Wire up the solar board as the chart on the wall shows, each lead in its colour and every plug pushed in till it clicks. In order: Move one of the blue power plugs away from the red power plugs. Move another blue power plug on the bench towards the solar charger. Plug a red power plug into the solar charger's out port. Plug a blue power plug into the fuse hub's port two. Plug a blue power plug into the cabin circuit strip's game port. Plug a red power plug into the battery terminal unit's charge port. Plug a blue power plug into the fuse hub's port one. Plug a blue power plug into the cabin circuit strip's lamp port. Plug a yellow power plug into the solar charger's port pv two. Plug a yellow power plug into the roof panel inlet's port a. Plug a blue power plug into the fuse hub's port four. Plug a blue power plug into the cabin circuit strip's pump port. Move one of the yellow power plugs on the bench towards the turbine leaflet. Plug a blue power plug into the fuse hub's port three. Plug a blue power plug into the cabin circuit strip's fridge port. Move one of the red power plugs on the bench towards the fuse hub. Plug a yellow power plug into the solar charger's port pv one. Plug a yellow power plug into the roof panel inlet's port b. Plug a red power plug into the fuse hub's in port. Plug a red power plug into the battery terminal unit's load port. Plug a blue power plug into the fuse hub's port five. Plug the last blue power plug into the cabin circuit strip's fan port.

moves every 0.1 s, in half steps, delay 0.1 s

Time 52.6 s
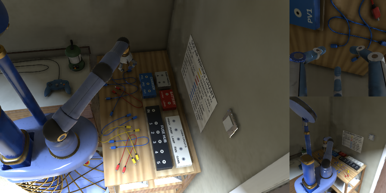C556 R482805517504598520402500519064t500460647i535520647m465520647e461720429

R493498480504558529500
R493498480502558530500
R495500479499558530500
R493500480498558531500
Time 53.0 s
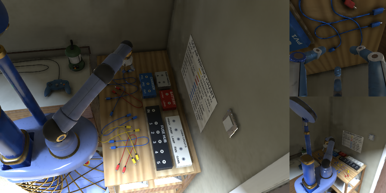C556 R480805512492597523422480560064t500460647i535520647m465520647e464717425

R493500480498558531500
R494500482495558531500
R494502482493558532500
R494504482491556533500
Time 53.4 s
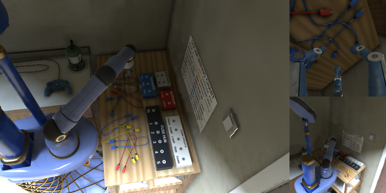C556 R479805508480594526468468589064t500460647i535520647m465520647e466715420

R493504480490556534500
R493502480489556533500
R494502482486554532500
R494504482484554533500
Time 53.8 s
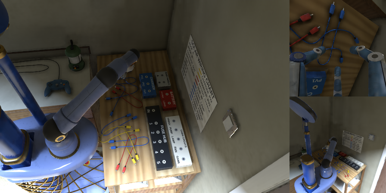C556 R477806504470591529510473596064t500460647i535520647m465520647e468714418

R494504482485554535500
R493504480483552534500
R493504480481550535500
R493506483481550535500
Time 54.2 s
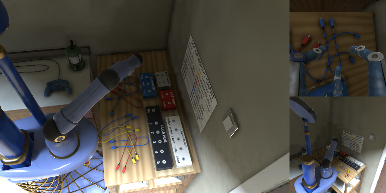C556 R475807500458585532557497582064t500460647i535520647m465520647e470715415

R493506480478550535500
R493506480477550536500
R493506480474548536500
R493508480472546537500
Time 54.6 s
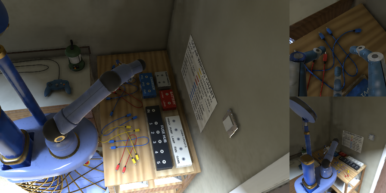C556 R473808496449579535580529553064t500460647i535520647m465520647e472715413

R491510480472546537500
R492512479471546538500
R492512479471544538500
R493516480468542538500
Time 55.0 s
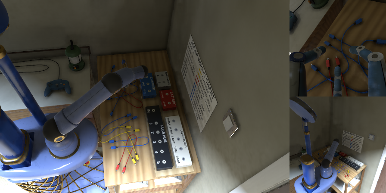C556 R471810491440571537579559514064t500460647i535520647m465520647e474718412

R493522483466540539500
R495530486466540539500
R497536492470534534500
R498540494481520521500
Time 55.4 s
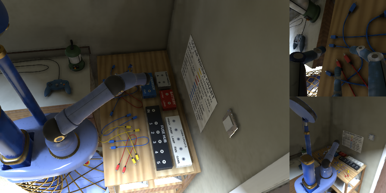C556 R470815489433564538561576479064t500460647i535520647m465520647e476722413

R497534495491510509500
R498518497497504502500
hold
hold
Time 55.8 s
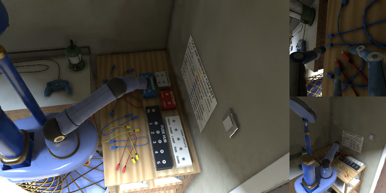C556 R470821488432562539554579469064t500460647i535520647m465520647e478727414

hold
R501500502499500496500t500504500i496497500m504498500
R501500502498500494500t500510500i491495500m509495500
R498504501495502493500t500512500i489494500m511494500
R498508501494502492500t500512500i489494500m511494500
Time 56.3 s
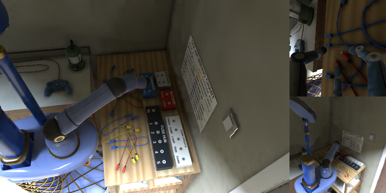C556 R470821488434564538556577468052t500467647i529517647m470517647e477726415

R500512503497500492500t500508500m508495500
R500514500498500494500t500506498i492495497m507495497
R500518500497502495500t500502500i498498500m502499500
R500520500t500501500i498498499m502499499
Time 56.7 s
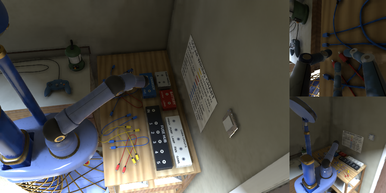C556 R470824488437568537559573466028t500477646i519511646m481511645e476726416

R500518500t500508498i490494496m510494496
R500512500t500501501i499500501m501500501
R500506500t500503499i496498499m503498499
Rt500507497i491495496m509495496
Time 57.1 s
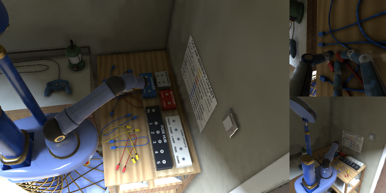C556 R470827488438569537560572465018t500482645i514508644m485508644e476727417

Rt500499501i503502501m498501501
hold
Ri506505503m495505503
Ri503502501m497502501
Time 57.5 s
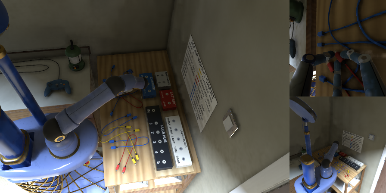C556 R470828488438569537560572465022t500481646i517509646m483509646e476728417

R500500500t500505500i497498500m503498500
R500504500i491495500m509495500
R500506500t500506500i494496500
R500504500t500505500i495497500m505497500
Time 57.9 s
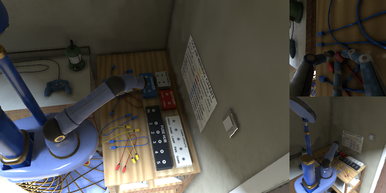C556 R470828489438569537560572465018t500484647i515509647m485509647e476728417

Rt500503498i495498497m504498497
Rt500507496i488495493m511495493
R497498500t500510494i483492489m517492489
R499488498t500510494i481492488m519492488
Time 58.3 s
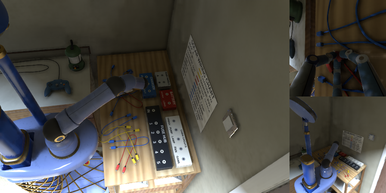C556 R470829489438569537560572465009t500489645i513505646m487505646e476728417

R500478500t500511494i478491486m522491486
R500468500t500510494i477491485m523491485
R500460500i476490484m524490484
R500458500
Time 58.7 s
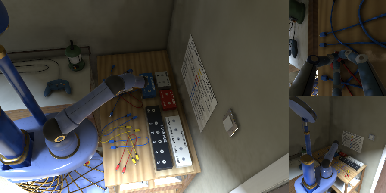C556 R470824489438569537560572465005t500493643i512504645m488504645e475725416

R500464500
R500480500i476491484m523491484
hold
hold
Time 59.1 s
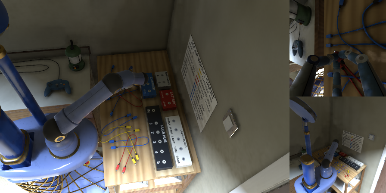C556 R470817488438569537560572465005t500493643i512504645m488504645e474720415

hold
hold
Ri475491484m524491484
hold
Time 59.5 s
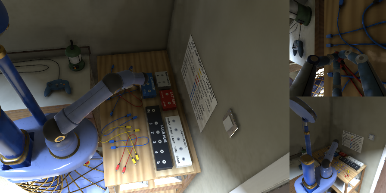C556 R470817489438569537560572465005t500494643i512504645m488504645e474720415

hold
hold
Rt500508495i474492483m525492484
hold
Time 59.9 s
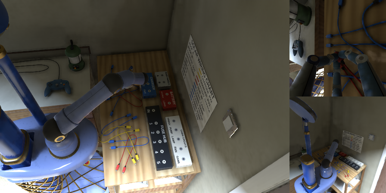C556 R470817489438569537560572465005t500494643i512504645m488504645e474720415

hold
Rt500508496
hold
R506492498498500497500m526492483
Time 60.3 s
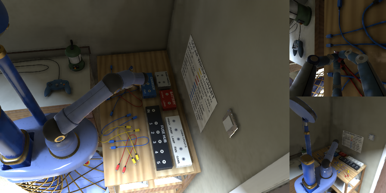C556 R470817489438569537560572465005t500494642i512504645m488504645e474720415

R518478497495500493500
R531466495488500484500t500507496i474493483m525493484
R543460492476500470500i474493484
R547462491467500457500t500506497m524494485
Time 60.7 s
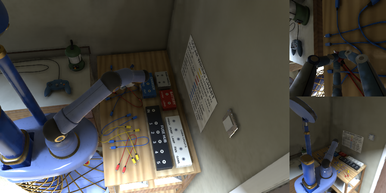C556 R474813488442574534564567462005t500494643i512504645m488504645e471717416

R550470494465502451500i475493485
R550478494464502449500
R547482494463502448500t500505497
R544486496463502448500
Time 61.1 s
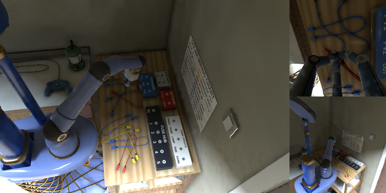C556 R486808485471595513580531449005t500494643i512504646m488504645e458708423

R544490496463502448500i475494485
R546496492463502448500t500504498
R547498494465502447500i474494484
R551500493466502445500
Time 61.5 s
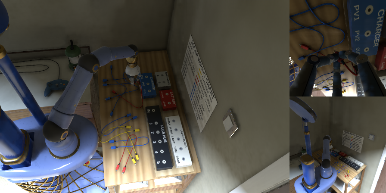C556 R498806483513598484582480446005t500494643i512505646m488504645e442712437

R557504491465502444500i475494484
R564510489469502453500m524495485
R564518489480500468500
R555524488489500481500t500503498m525495485
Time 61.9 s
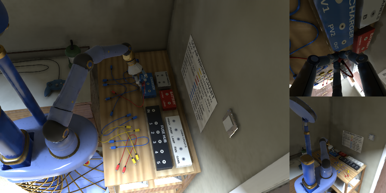C556 R510806481542583464568445452005t500494643i512504645m488504645e437722445

R539528489
R525524494i474494484
R510512497i474494483m526494484
Ri473494483
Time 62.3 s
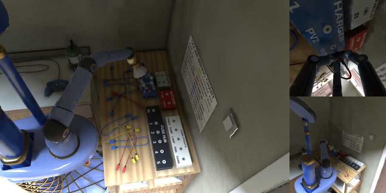C556 R520811479549578460564437455005t500494642i512504645m488504645e441731447

R500500500
hold
hold
Rt500503499
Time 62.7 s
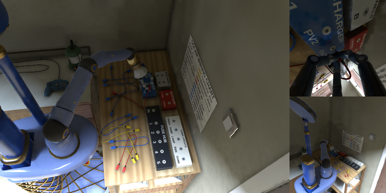C556 R520811479549578460563437455005t500494642i512504645m488504645e441731447

hold
R499502498
R500506497502500499500m526495484
R502508499t500502499
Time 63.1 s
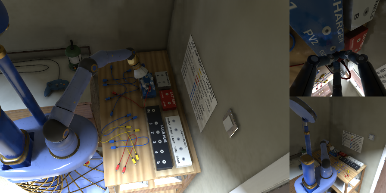C556 R520812479549578461563437455005t500494643i512504645m488504645e440731447

R500508500
R500508500
R500506500t500501500i474495484
R500506500m526496484
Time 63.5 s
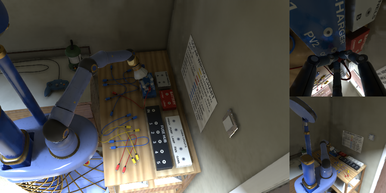C556 R520814479549578461563437455005t500494643i512504645m488504645e440732447

R500510500
R500512500
R500512497
R500514497i474495484m526496485
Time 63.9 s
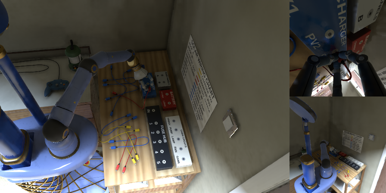C556 R520815479549578461563437455005t500494643i512505645m488505645e441733447

R502516499t500499500
R502518499
R500518497t500499501
Rt500501500i473493483m527494483
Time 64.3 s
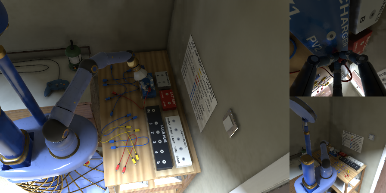C556 R520817479550577461563437455006t500493643i512506645m488506645e441734448

Rt500502499i472492482
Ri472492482
hold
R501500502500500500500t500501500m527493483
hold
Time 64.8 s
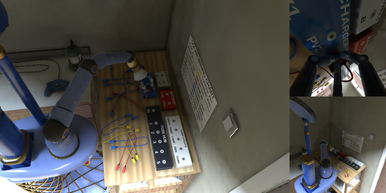C556 R520817479550577461563437455006t500494643i512506645m488506645e441734448

hold
hold
R500500500
Ri472493482
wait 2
Rt500501500
R500500500
hold
Rm528494482
hold
R500502500i482493490m518493490
R500508500501498502500t500500499i495499498m505499498
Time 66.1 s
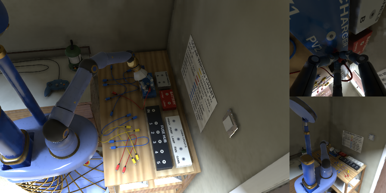C556 R520816479550577461563437455006t500494644i512506645m488506645e440734448

Rt500499500i500501500m500501500
R497488502t500498500i501501500m499501500
R495462506502500506500t500497501i501501500m499501500
R489438513509496520500t500497500i501501499m499501499
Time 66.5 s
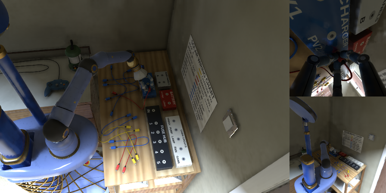C556 R519813480548579462565439455010t500492644i514507646m486507646e440731447

R486432518514486534500t500490501i506504500m495504500
R486442518512470541500t500484502i511507501m489507501
R484454516504456541500t500479502i515509501m485510501
R486464518503450539500t500479502i516510501m484510501
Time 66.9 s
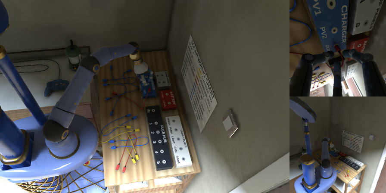C556 R515801484531592476587462467036t500475646i523513646m476513646e447719439

R487470519504448537500t500484501i512507500m488508500
R487478519503444532500m493504500
R483484522502442528500
R483488524503440525500
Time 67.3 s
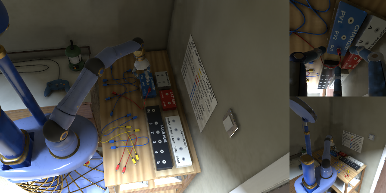C556 R512797488517598487599483501064t500460647i535520646m465520646e452717435

R483492524502440520500
R483496524500440514500
R483500524498438511500
R484502526496438508500
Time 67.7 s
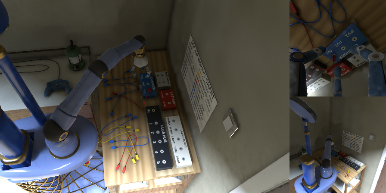C556 R508795494508599493589496545065t500460647i535520646m465520646e456719433

R486504525495438503500
R483506524497436500500
R482504523499436496500
R483504522498438494500
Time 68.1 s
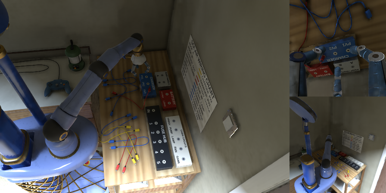C556 R504796499509599494558499582065t500460647i535520646m465520646e456722435

R485506523498438494500
R485508523499438491500
R483508522499438488500
R483506522498438487500
